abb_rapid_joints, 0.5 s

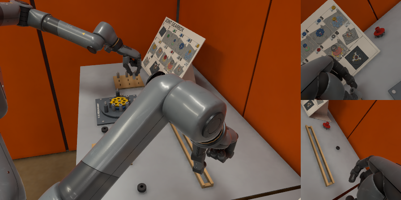R joints 0 38 25 120 54 -93 -12, 479 -441 162, 0 0 -100, 96 28 0, 15, tips 17 24 108, 26 68 109, 6 44 75, -13 40 67. L joints 51 70 -68 109 44 -42 49, 628 200 91, 7 -1 -100, -94 32 -7, 1, tips 15 -34 123, 24 -57 125, 6 -44 65, -13 -41 58. Torso joints 645. Base. Camera 170 -708 559, 44 73 -52, 86 -51 0
T_ROB_R: MoveAbsJ [0.0,37.6,25.4,120.4,53.8,-92.8,-11.6], vmax, fine, tool0;
T_ROB_R: g_MoveTo 14.9;
T_ROB_R: Set_thumb [16.9,24.4,107.6];
T_ROB_R: Set_index [25.8,67.6,109.3];
T_ROB_R: Set_middle [5.6,44.0,74.6];
T_ROB_R: Set_ring [-13.1,40.2,66.5];
T_ROB_L: MoveAbsJ [50.6,69.8,-68.0,109.0,44.0,-42.1,49.4], vmax, fine, tool0;
T_ROB_L: g_MoveTo 0.5;
T_ROB_L: Set_thumb [15.3,-33.6,123.0];
T_ROB_L: Set_index [24.4,-57.3,124.7];
T_ROB_L: Set_middle [5.6,-44.1,64.9];
T_ROB_L: Set_ring [-13.4,-41.4,57.7];
Set_torso [645.1];
Set_base [0.0,0.0,0.0];

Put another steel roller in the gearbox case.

T_ROB_R: g_MoveTo 15.0;
T_ROB_R: Set_index [25.4,67.0,109.3];
T_ROB_R: Set_middle [5.6,44.2,74.0];
T_ROB_R: Set_ring [-13.3,40.2,66.7];
T_ROB_L: MoveAbsJ [45.5,60.9,-67.9,122.5,23.7,-59.2,67.9], vmax, fine, tool0;
T_ROB_L: g_MoveTo 0.0;
T_ROB_L: Set_thumb [18.3,-43.6,120.0];
T_ROB_L: Set_index [23.5,-47.7,121.6];
T_ROB_L: Set_middle [5.6,-45.1,63.2];
T_ROB_L: Set_ring [-13.3,-41.5,57.6];
